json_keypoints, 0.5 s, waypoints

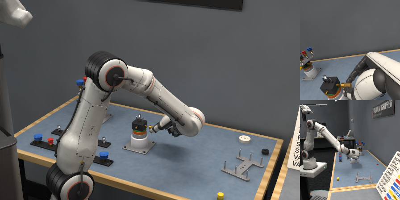R 575 193 105, -26 74 -62, 95 33 0, 1, tips 21 51 176, 23 82 178, 9 65 89, -14 61 79, -32 59 72. Camera -455 -955 917, 60 69 -41, 76 -65 1
{"arm": {"points": [605.6, 104.6, 179.8, 565.2, 189.9, 104.9, 584.7, 196.6, 104.9], "thumb": [21.4, 51.2, 176.0], "index": [22.6, 81.6, 177.9], "middle": [9.3, 64.5, 89.4], "ring": [-14.4, 61.4, 79.2], "little": [-31.6, 59.2, 71.8]}}

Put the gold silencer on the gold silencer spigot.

{"arm": {"points": [604.7, 108.7, 179.8, 563.7, 193.7, 105.0, 582.5, 200.4, 104.9], "thumb": [23.3, 69.1, 170.3], "index": [25.6, 63.7, 171.4], "middle": [9.2, 64.5, 89.1], "ring": [-14.5, 61.7, 78.9], "little": [-31.1, 59.2, 71.8]}}
